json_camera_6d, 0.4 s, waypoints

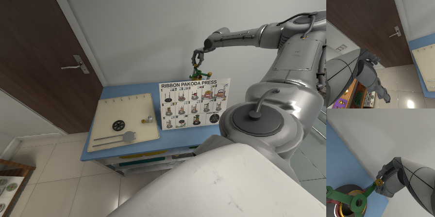R 248 -328 809, 1 64 77, -49 -67 56, 20, tips 16 33 134, 26 69 136, 7 70 134, -11 44 66. L -560 -24 247, 0 64 77, 57 63 -52, 104, tips 9 10 133, 25 -112 135, 7 -113 135, -11 -113 131. Base. Head -35 50. Camera 641, 0 -64 -77
{"right": {"position": [0.248, -0.328, 0.809], "rotation": [-0.873, 0.378, -0.308, -0.488, -0.667, 0.563], "gripper": 0.020, "thumb": [0.016, 0.033, 0.134], "index": [0.026, 0.069, 0.136], "middle": [0.007, 0.070, 0.134], "ring": [-0.011, 0.044, 0.066]}, "left": {"position": [-0.560, -0.024, 0.247], "rotation": [0.819, -0.443, 0.366, 0.574, 0.631, -0.522], "gripper": 0.104, "thumb": [0.009, 0.010, 0.133], "index": [0.025, -0.112, 0.135], "middle": [0.007, -0.113, 0.135], "ring": [-0.011, -0.113, 0.131]}, "base": [0.000, 0.000, 0.000], "head": [-0.611, 0.879]}

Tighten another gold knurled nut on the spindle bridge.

{"right": {"position": [0.247, -0.328, 0.809], "rotation": [-0.985, -0.129, 0.112, 0.171, -0.758, 0.630], "gripper": 0.005, "thumb": [0.016, 0.042, 0.132], "index": [0.025, 0.062, 0.134], "middle": [0.007, 0.066, 0.133], "ring": [-0.011, 0.045, 0.062]}, "left": {"position": [-0.559, -0.025, 0.247], "rotation": [0.819, -0.442, 0.366, 0.574, 0.631, -0.522], "gripper": 0.104, "thumb": [0.009, 0.010, 0.133], "index": [0.025, -0.112, 0.135], "middle": [0.007, -0.113, 0.135], "ring": [-0.011, -0.113, 0.131]}, "base": [0.000, 0.000, 0.000], "head": [-0.609, 0.879]}
